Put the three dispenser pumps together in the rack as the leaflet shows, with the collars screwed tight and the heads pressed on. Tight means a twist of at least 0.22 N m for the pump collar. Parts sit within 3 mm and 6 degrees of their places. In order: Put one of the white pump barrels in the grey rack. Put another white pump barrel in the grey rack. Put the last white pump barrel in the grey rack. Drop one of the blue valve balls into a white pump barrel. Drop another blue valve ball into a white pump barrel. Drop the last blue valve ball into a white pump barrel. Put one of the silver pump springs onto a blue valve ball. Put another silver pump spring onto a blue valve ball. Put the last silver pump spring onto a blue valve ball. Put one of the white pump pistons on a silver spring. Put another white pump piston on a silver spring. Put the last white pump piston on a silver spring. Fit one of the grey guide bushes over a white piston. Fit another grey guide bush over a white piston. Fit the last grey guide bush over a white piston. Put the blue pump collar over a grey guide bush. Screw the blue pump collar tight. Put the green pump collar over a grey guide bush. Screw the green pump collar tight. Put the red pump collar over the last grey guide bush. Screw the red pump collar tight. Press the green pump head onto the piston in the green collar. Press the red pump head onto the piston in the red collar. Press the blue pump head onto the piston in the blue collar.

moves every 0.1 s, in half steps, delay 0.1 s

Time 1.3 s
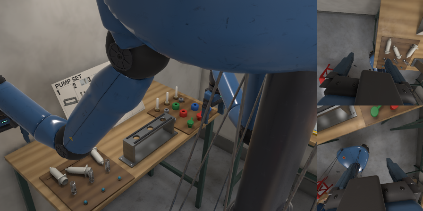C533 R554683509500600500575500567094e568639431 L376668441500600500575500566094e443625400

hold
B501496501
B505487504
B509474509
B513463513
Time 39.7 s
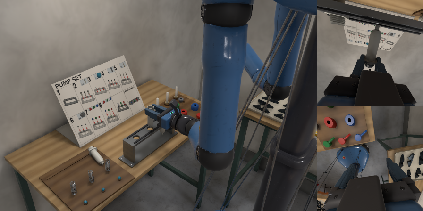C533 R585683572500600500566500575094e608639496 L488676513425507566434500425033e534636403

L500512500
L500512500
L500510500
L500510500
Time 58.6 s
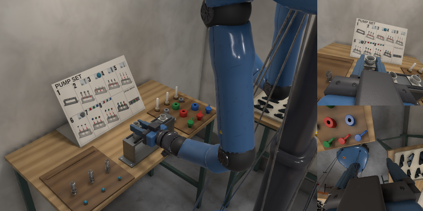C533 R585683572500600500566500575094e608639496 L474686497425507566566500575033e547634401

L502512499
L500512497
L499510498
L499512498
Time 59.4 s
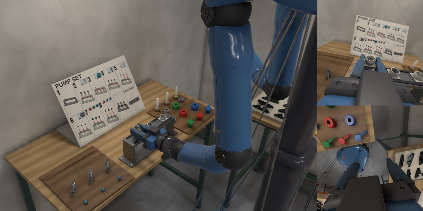C533 R585683572500600500566500575094e608639496 L474691497425508566566500575033e546635404

L500512497
L502512499
L502510499
L500510497
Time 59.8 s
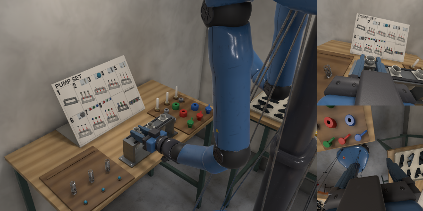C533 R585683572500600500566500575094e608639496 L474693497425508566566501575033e545636405

L500510497
L499510498
L499510498
hold
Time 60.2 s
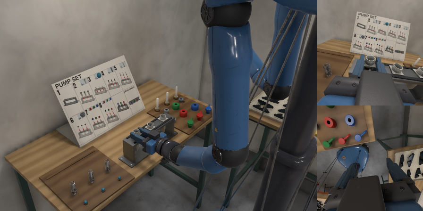C533 R585683572500600500566500575094e608639496 L474696497425508566566500575033e544636407

L500502500
L500502500
hold
hold
L500500500500500500514
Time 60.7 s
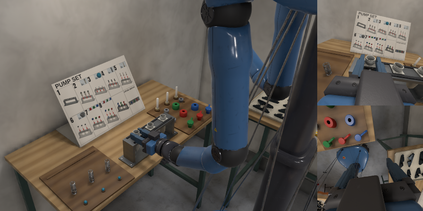C533 R585683572500600500566500575094e608639496 L474696497425508566566500575033e544636407

L500500500500500500507
hold
hold
hold
hold
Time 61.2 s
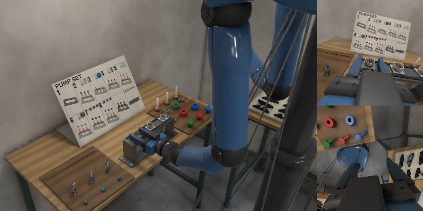C533 R585683572500600500566500575094e608639496 L474696497425508566566500575040e544636407

hold
hold
L500484500
L500466500
L499448498
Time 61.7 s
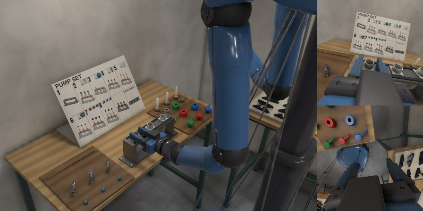C533 R585683572500600500566500575094e608639496 L473693497425508566566500575040e545636405

L494438495500496503500
L471438484499484506500
L449446471497474510500
L437456462495468511500
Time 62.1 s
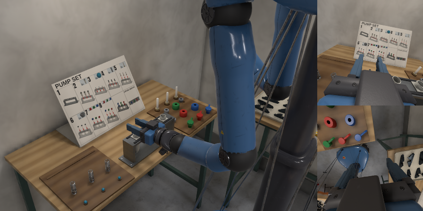C533 R585683571500600500566500575094e608639496 L467680494418506557557504582040e549634401

L438464456494466509484
L443472452494466505500
L447476452492464503500
L452480448490464503500
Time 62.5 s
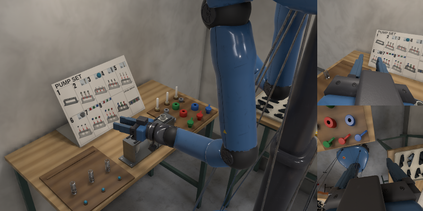C533 R585683572500600500566500575094e608639496 L455673484406504534535511593040e550635404

L454484444489466498500
L457488445488466494500
L463492446487466492500
L468498446486468491500
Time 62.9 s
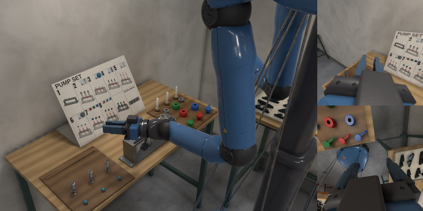C533 R585683572500600500566500575094e608639496 L446670472401509509511519598024e550636408

L473506446486470488500
L478510447485472483500
L485512449486472481500
L489514451487474479500
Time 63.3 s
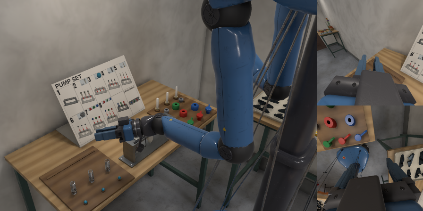C533 R585683572500600500566500575094e608639496 L441672460403521486493530595024e549637411

L493516453488476477500
L497518458487478475500
L500522463487482472500
L504526465490484470500
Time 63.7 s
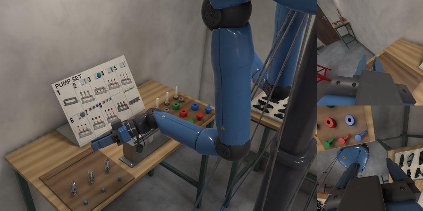C533 R585683572500600500566500575094e608639496 L440677450412537469485541590024e548637415

L508528470492486469500
L511530475494488468500
L513530478494490468500
L515528484495494466500
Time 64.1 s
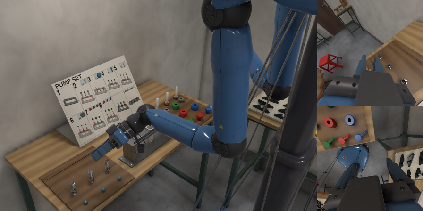C533 R585683572500600500566500575094e608639496 L442683444427554459488549586024e546638418

L516530488497498465500
L518528494498500464500
L520526500501502464500
L521526505504504465500
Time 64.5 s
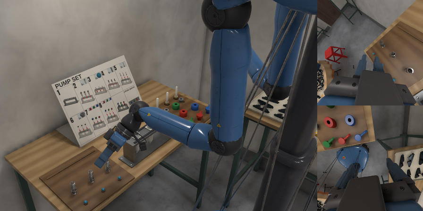C533 R585683572500600500566500575094e608639496 L446689443444571458502551586024e544639421

L522524506504506465500
L520522510505510466500
L519520513506512468500
L519520516509512469500
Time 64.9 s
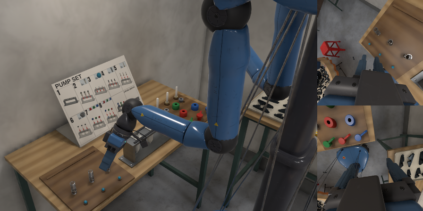C533 R585683572500600500566500575094e608639496 L451695445461585465520545587024e541639424

L519516519510514470500
L520512520512516472500
L519510523514518472500
L516506525516520474500
